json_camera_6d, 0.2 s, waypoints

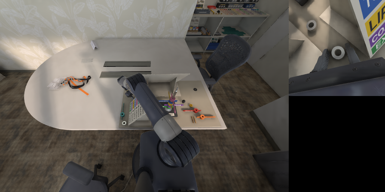R -70 27 928, 53 71 46, -54 70 -47, 43. Base. Head 0 56. Camera 818, 0 -56 -83
{"arm": {"position": [-0.070, 0.027, 0.928], "rotation": [0.654, -0.004, -0.757, -0.538, 0.701, -0.469], "gripper": 0.043}, "base": [0.000, 0.000, 0.000], "head": [-0.002, 0.979]}

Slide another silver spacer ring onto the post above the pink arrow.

{"arm": {"position": [-0.069, 0.029, 0.929], "rotation": [0.654, -0.004, -0.757, -0.538, 0.701, -0.469], "gripper": 0.043}, "base": [0.000, 0.000, 0.000], "head": [-0.001, 0.979]}
